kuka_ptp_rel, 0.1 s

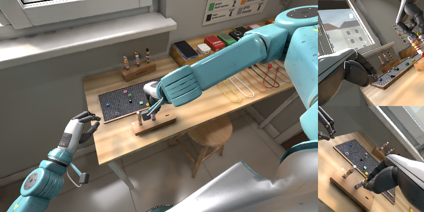R joints 97 51 -105 137 36 -81 97, 445 -170 99, 1 2 -100, 100 -3 1, 0, tips 15 35 124, 16 57 125, 7 44 67. L joints 23 29 -43 102 -39 1 79, 520 22 55, 50 -64 -59, -54 30 -78, 2, tips 15 -38 124, 21 -55 125, 4 -56 125. Torso joints 227. Base. Camera 167 -36 522, 52 -29 -80, -49 -87 0

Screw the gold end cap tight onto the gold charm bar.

R: PTP_REL {A1 -0.68, A2 -1.45, A3 0.71, A4 -0.37, A5 0.52, A6 -3.11, A7 3.29}
R: SET_thumb({thumb_x 1.1, thumb_y 1.6, thumb_z 0.2})
R: SET_middle({middle_x 0.0, middle_y 0.0, middle_z 1.0})
L: PTP_REL {A1 0.02, A2 -0.04, A3 0.04, A4 -0.13, A5 0.02, A6 0.10, A7 0.01}
L: GRIP(2.3)
